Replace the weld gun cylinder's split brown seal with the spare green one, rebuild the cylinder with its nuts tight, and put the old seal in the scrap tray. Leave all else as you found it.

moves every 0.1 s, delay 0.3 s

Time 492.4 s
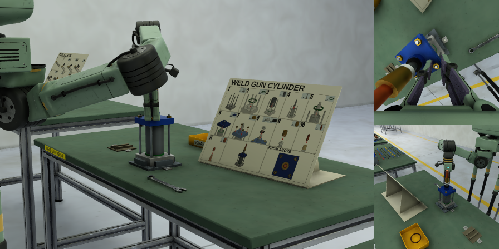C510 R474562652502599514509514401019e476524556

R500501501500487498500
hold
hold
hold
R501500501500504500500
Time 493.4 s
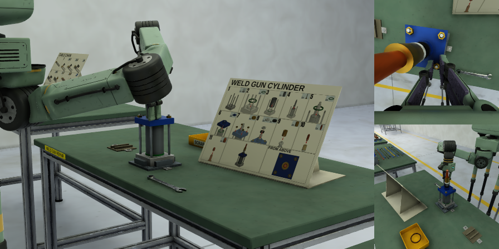C510 R474562653503599514563509423013e477527558

R500501497502558509500e490481493
R499501497502557509500e496495496
R499501498501557508500e497496497
R498501498501558509500
R498501498501553508500
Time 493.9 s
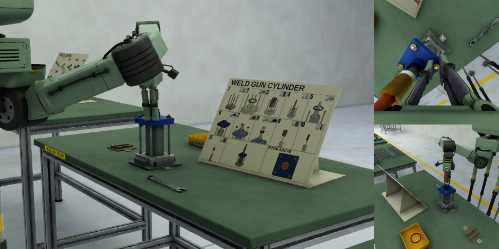C510 R474562652503599515466515407013e472516554

R499501499501534505500
hold
hold
R500501500500500500500
hold
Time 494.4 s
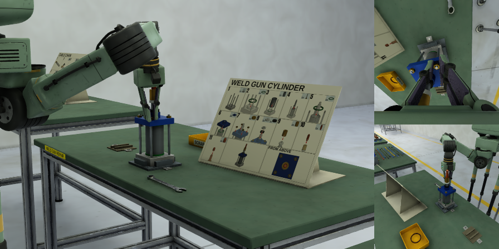C510 R473562651503599515405507470013e468510552

hold
R500501500500500500510
R500501500500500500506
hold
hold
R500500500500496499500
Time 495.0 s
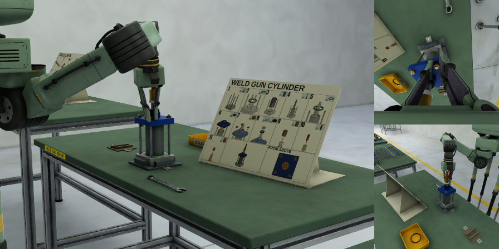C510 R473562651503599515404507472013e468510552

R501500501500477496500e508514503
R502500502499456493500
R503500502498445492500
R504500502498443491500
R504501503499443491500
